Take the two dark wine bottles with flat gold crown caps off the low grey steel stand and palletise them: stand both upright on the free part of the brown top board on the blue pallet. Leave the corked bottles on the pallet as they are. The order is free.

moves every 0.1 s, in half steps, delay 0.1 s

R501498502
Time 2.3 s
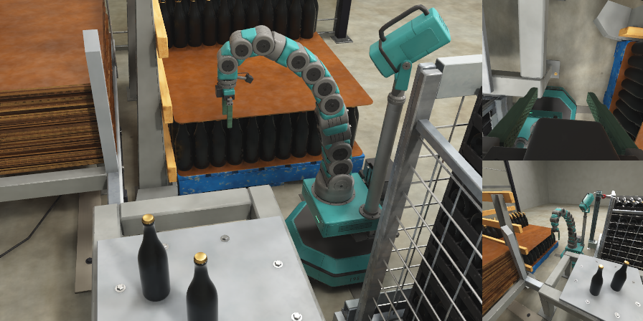C537 R494757656500600500480500598080e553693660

R496496490499498503500
R488494477498496508500
R478492457497492514500
R467488436494488520500
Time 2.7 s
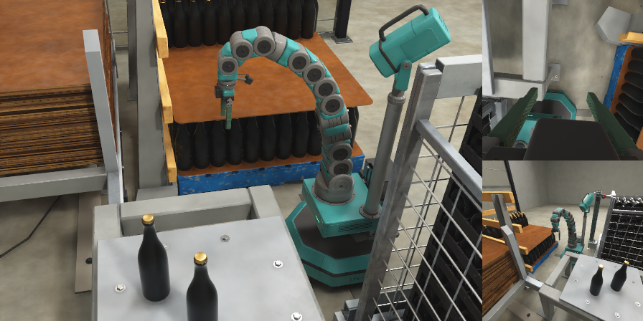C537 R492756652496600499478500598080e553693659

R462486415492486526500
R461486402492484529500
R460486398490484530500
R461484395488484531500
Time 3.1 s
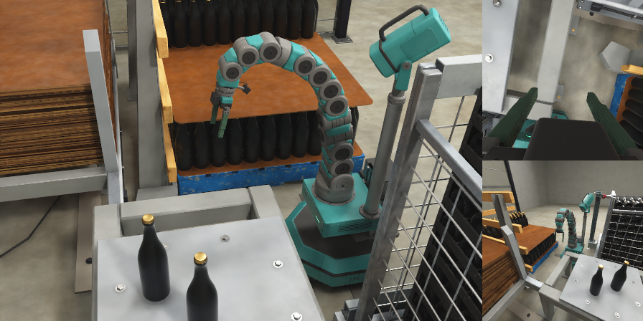C537 R484754636481598494468500595080e556692652

R467482393486484530500
R471482393486484530500
R475484391486484530500
R476484390483486529500
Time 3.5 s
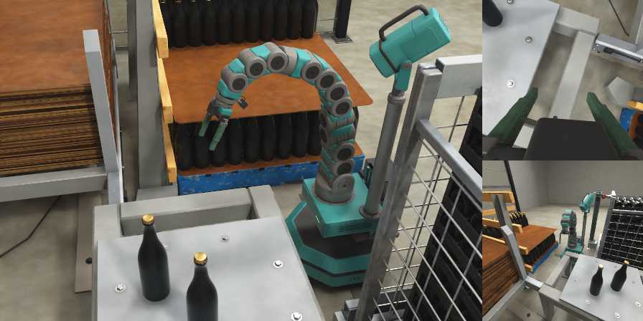C537 R475750609460589481456499590080e560693644

R479482391483486529500
R481480389483486529500
R481482389482486528500
R482484391479486527500
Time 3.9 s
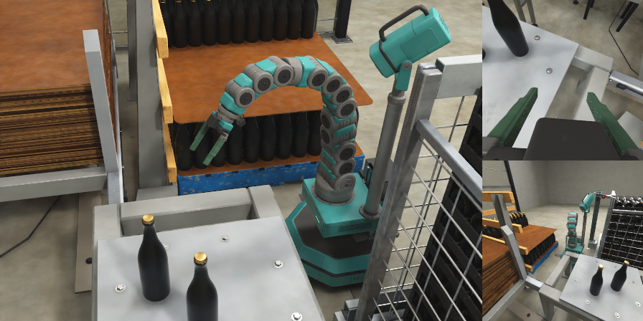C537 R470747584445576466447499585080e563695636

R482484391480488529500
R484482390480488529500
R483484388479488527500
R481486389478490525500
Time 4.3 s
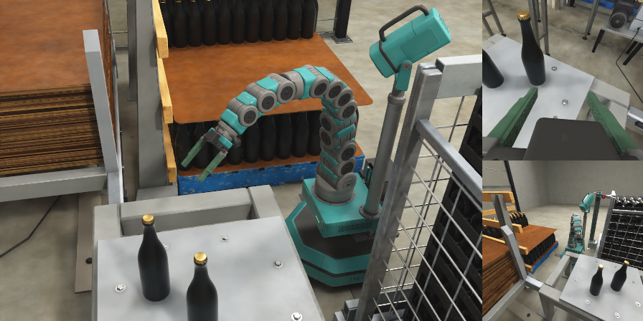C537 R466744559436559451439500579080e563699628

R479488393478490525500
R479488398478490525500
R481488408480492524500
R482488426480494522500
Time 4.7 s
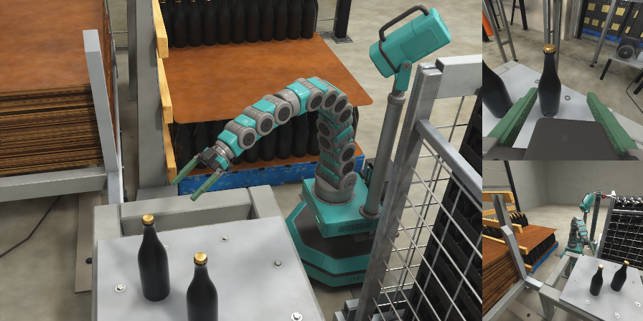C537 R461742535431539439434500575080e558706617

R485492446484496517500
R490496461490496511500
R496496479493498507500
R499494494
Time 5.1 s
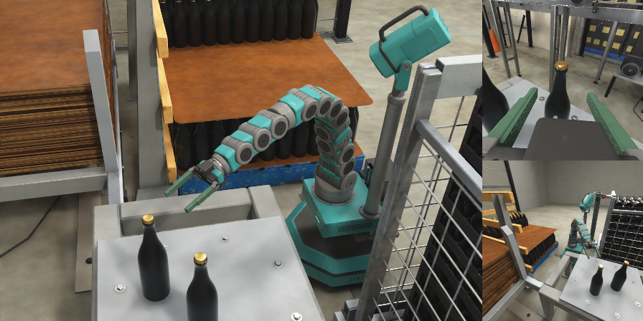C537 R458741523430527434432500573080e553711611

hold
hold
R501498502
hold
hold
R502496503
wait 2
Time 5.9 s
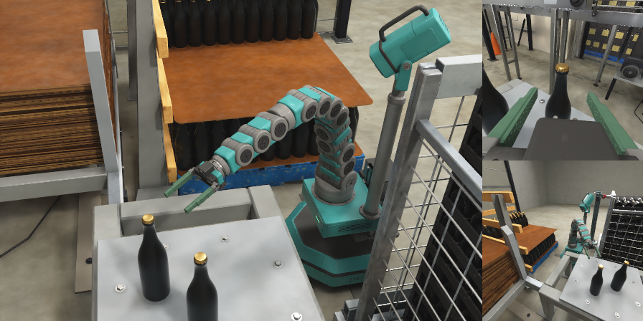C537 R458741523429526434432500573080e552712610

R500496500
R491500494
R482504483
R469510470
R459516460
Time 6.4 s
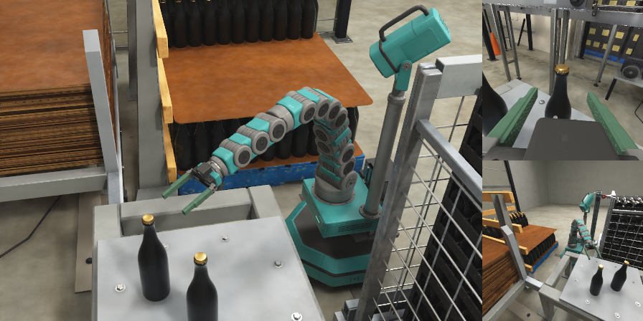C537 R456741521429526434432500573080e551713608

R451516451
R447516448
R451514451499498503500
R458512458499498503476
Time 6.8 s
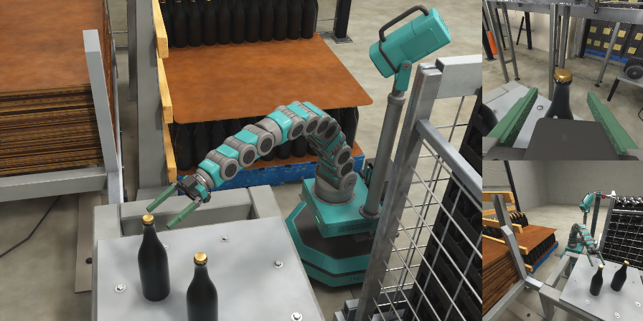C537 R447745512430527434432500573080e540722597

R467510469
R474508474498498501466
R482500483
R488506491498500501500
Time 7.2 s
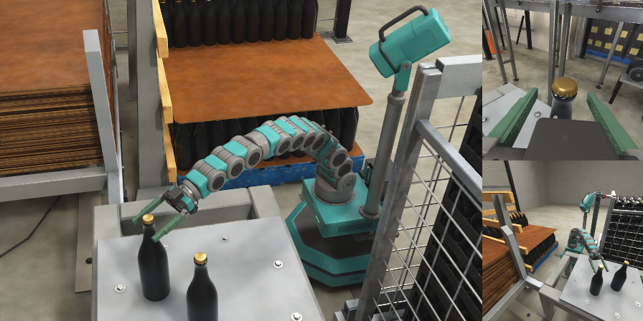C537 R437747502430526434431500573080e531731591

R495498496
R500494500
hold
R499496503500500500460
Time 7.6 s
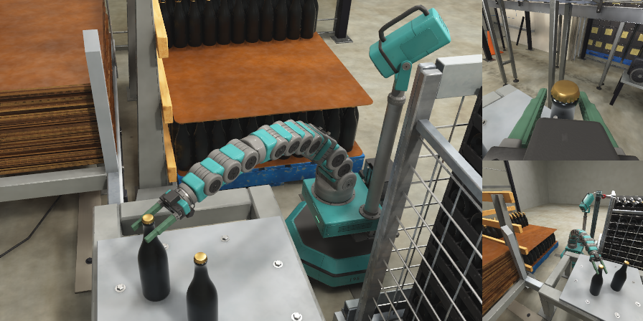C537 R435749500430526434431500573051e529734590

R501496502500500500460
R501496502498500501463
hold
hold
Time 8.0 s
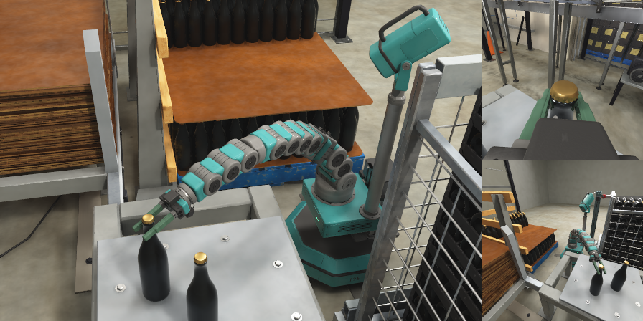C537 R435749501430526434431500573035e528734590

R503486501500500500500
R505472504
R511452510
R518434517
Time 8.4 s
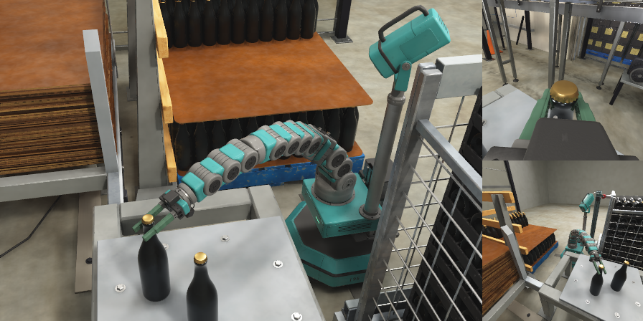C537 R435748500430527434431500573035e529733590

R525434525
R527450528
R523466521
R516476514
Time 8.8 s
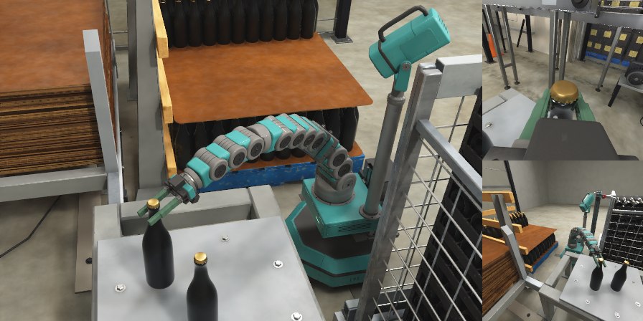C537 R440737505430526434431500573035e533726594

R510482508
hold
hold
R502494515
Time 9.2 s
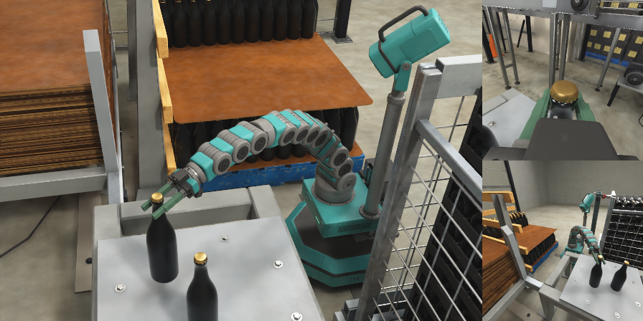C537 R442735506430526434431500573035e536723595

R502492529502502499500
R501490544502504499500
R500488554499506498500
R500488568499508498500
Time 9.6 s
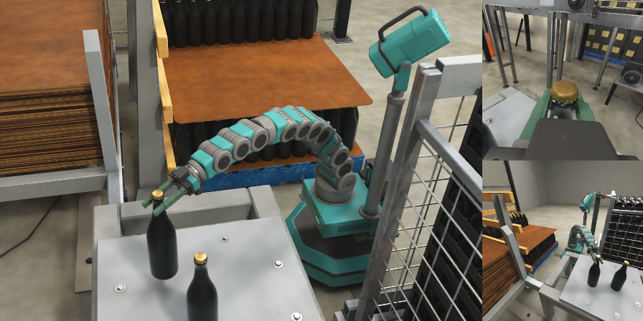C537 R441735511429526435432499574035e538721599

R500490580501508497500
R499490593501510497500
R500486606499512498500
R501490615501512497500
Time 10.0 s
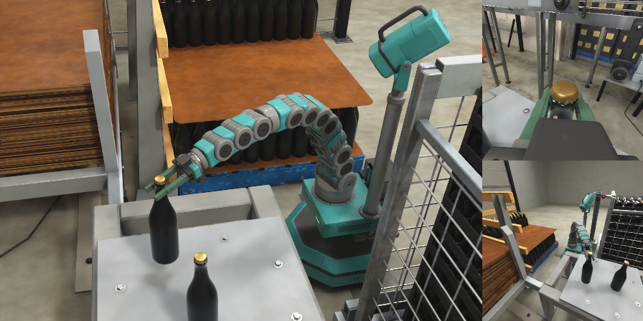C537 R441734528425525439437500578035e543714609

R500488622501514497500
R500490625501516497500
R501492627499518498500
R499490628498518497500
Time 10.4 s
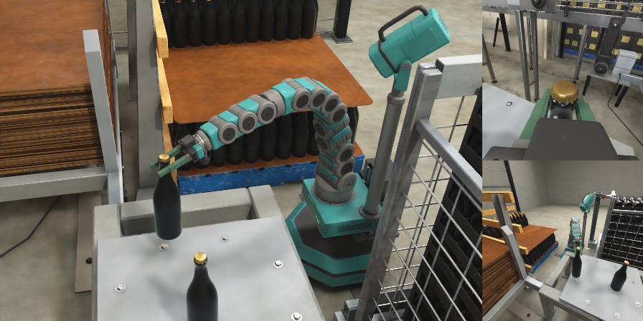C537 R441734554419525447445499584035e550707624

R502490628499518498500
R504490627499518498500
R505494626501518497500
R505490626498520497500
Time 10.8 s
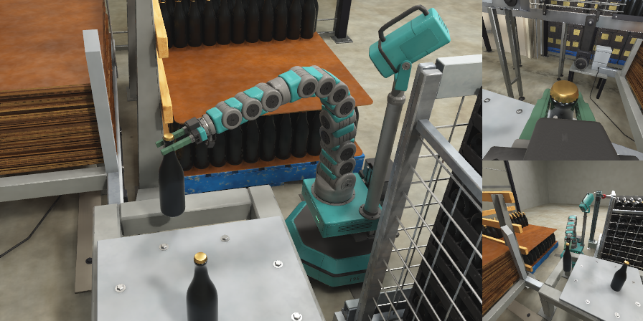C537 R441734582413525458456499590035e557704638

R506494628499520498500
R509494629499520498500
R511492627499522498500
R511498627499522498500
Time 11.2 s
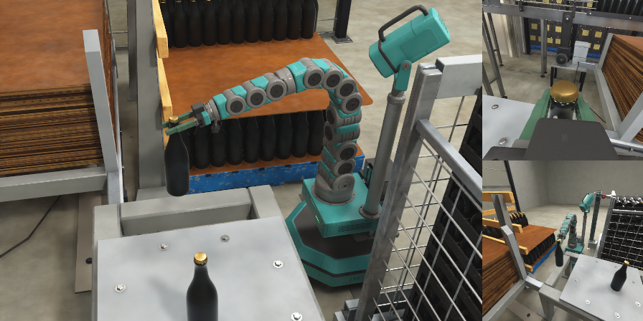C537 R442734606408525469467499594035e564702649

R514494628497522499500
R516492629497524499500
R516496629498524497500
R518498628498524497500
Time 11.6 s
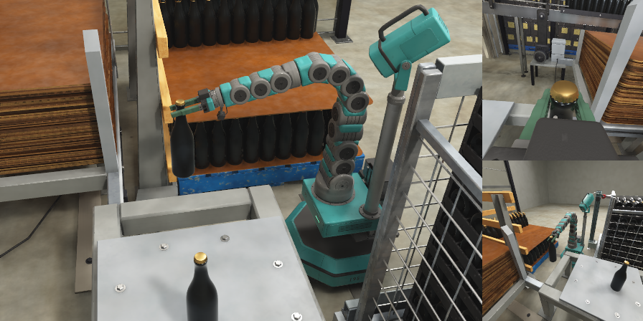C537 R445734634405525483482499598035e571701656

R521496628497524499500
R525494628497526499500
R528494629497526499500
R531494626497526499500
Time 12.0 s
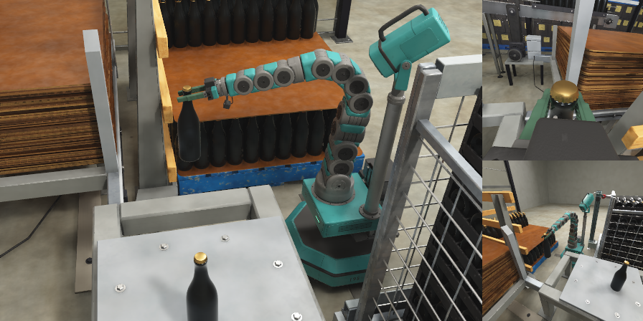C537 R450735665403525502502499600035e577700662

R533496625499526498500
R536496623499526498500
R541496623497526499500
R545496622497526499500
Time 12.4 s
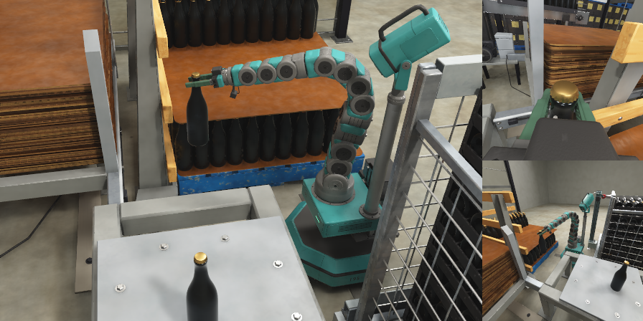C537 R457735692405525520520499598035e581700666

R548496623497526499500
R550498619498526501500
R553498616498526501500
R557498615497528499500
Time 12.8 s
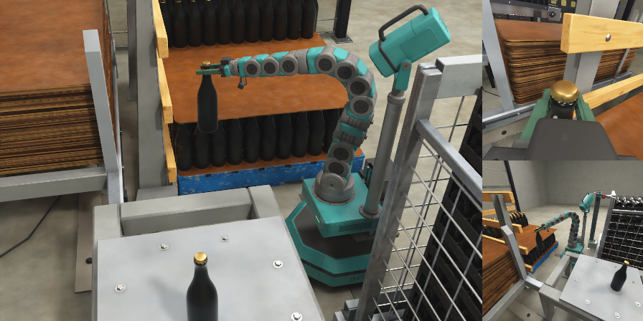C537 R466736719410525537538499593035e584701671

R560494616497528499500
R562496615497526502500
R565496613497526502500
R568496610498526501500
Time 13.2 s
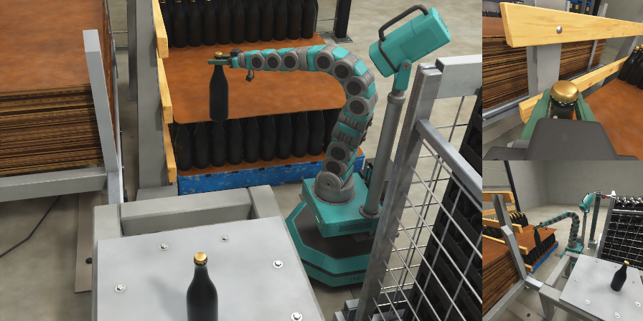C537 R479737744419525553554499584035e585701676

R569496608498526501500
R571498607498526501500
R574500605497526499500
R576500604498526501500
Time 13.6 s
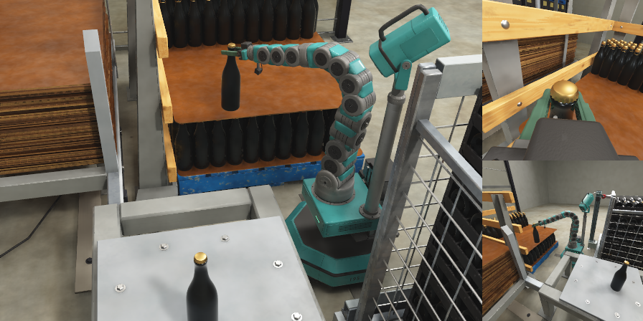C537 R493738768430525567569499573035e585701682

R575498602498524501500
R575498602498524501500
R577498601499524503500
R574502600499522503500
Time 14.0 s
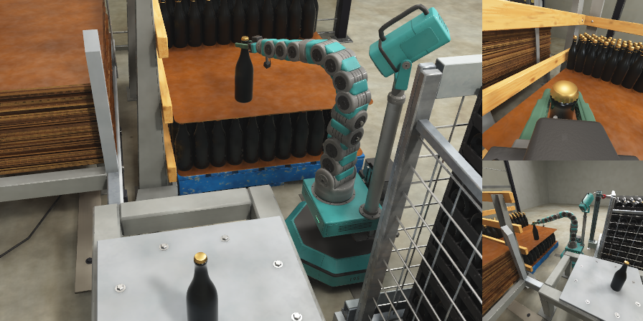C537 R509740791443526578580499560035e584702690

R570508598497520502500
R563512590498518501500
R556518578498516501500
R543528562498512501500
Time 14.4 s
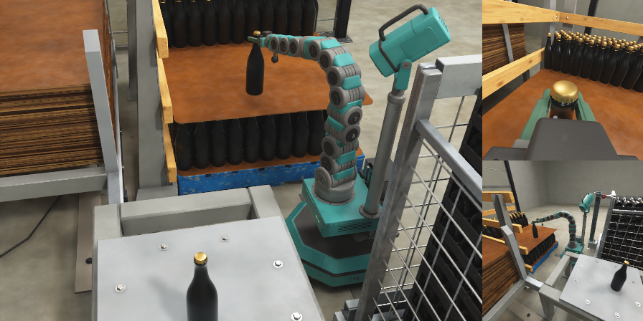C537 R524743813454525585588499547035e584705702

R533534545499510503500
R522538524
R511534510
R504528502
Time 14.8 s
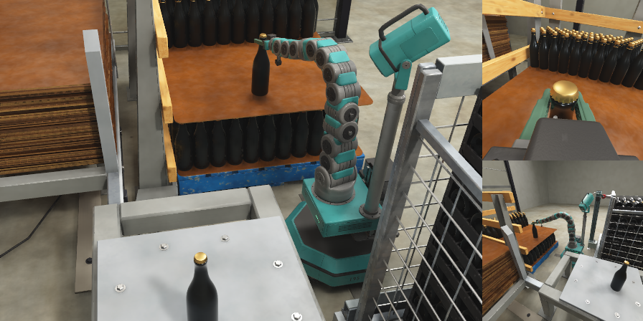C537 R531751824460524588591499541035e584709711

R502520499
R501510497
R501504497497500499500
R502506499
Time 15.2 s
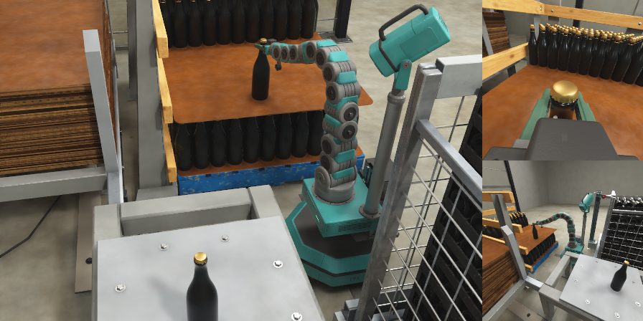C537 R531757824460524588591500541035e584712713

hold
hold
hold
R501494497500500500500
hold
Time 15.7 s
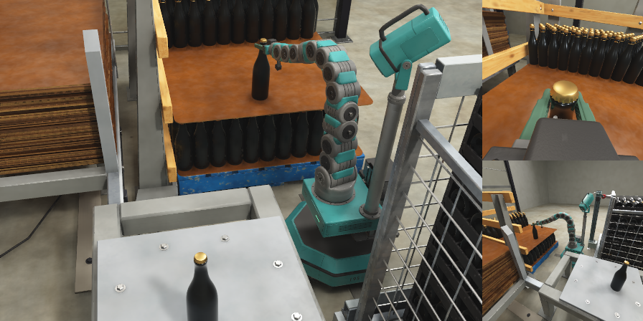C537 R531757825460525588591500541035e584712714

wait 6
R501498497500500500521
hold
hold
hold
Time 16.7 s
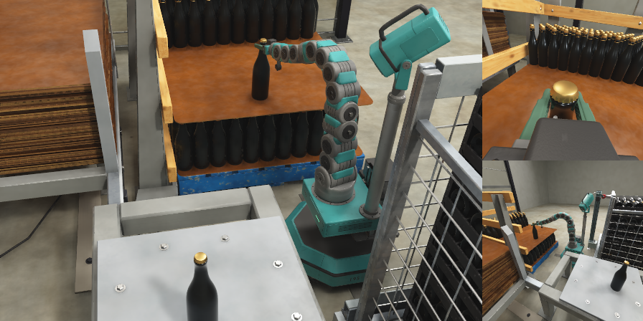C537 R531757824460525588591500541035e584712713

hold
R500500500
hold
hold
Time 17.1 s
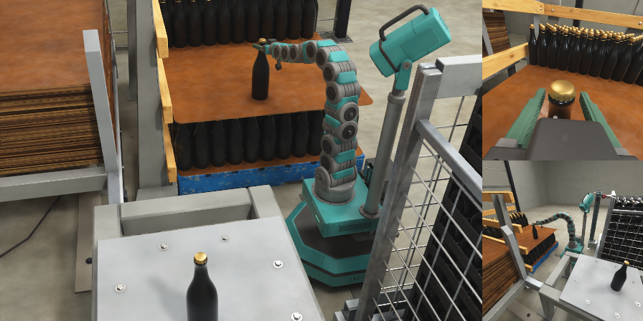C537 R531756824460525588591500541056e584711713

R501500494500500500524
R506502482497500499500
R511502468
R513492449
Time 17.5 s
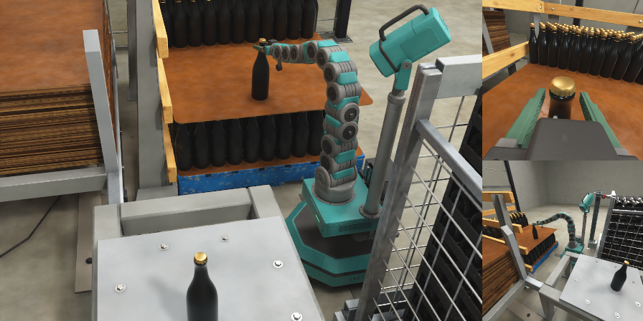C537 R532757822460526588591500541059e584711712

R508480434500496500500
R493472413499492498500
R473470399496488498500
R444466398496482498500
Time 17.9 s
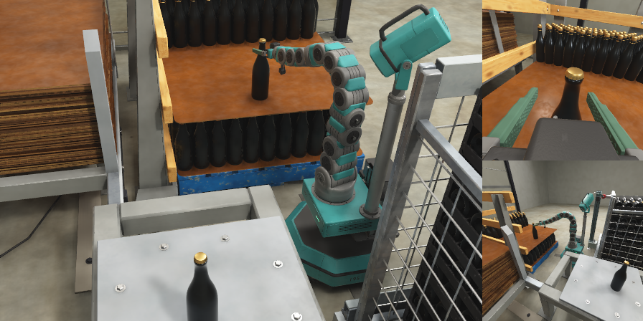C537 R532753805457526586589500545080e588708699

R420472401496478498500
R408478404496476498500
R403480405496474498500
R401482404496472498500
